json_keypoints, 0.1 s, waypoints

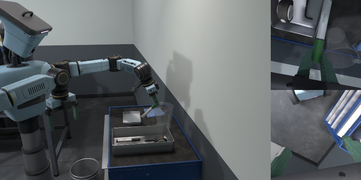R 356 11 238, 0 0 -100, 0 100 0, 110. L 527 484 216, 26 29 -92, -73 68 1, 19. Camera 1094 -413 681, -59 73 -35, 78 62 0
{"right": {"points": [356.5, 10.8, 358.4, 356.4, -54.1, 238.4, 356.4, 75.9, 238.5]}, "left": {"points": [496.4, 449.4, 326.8, 513.1, 497.2, 216.2, 541.7, 470.3, 215.9]}}

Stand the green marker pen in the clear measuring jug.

{"right": {"points": [356.4, 10.9, 358.4, 356.3, -54.1, 238.4, 356.4, 75.9, 238.5]}, "left": {"points": [482.7, 474.0, 350.7, 517.9, 528.6, 249.3, 532.7, 515.0, 249.0]}}
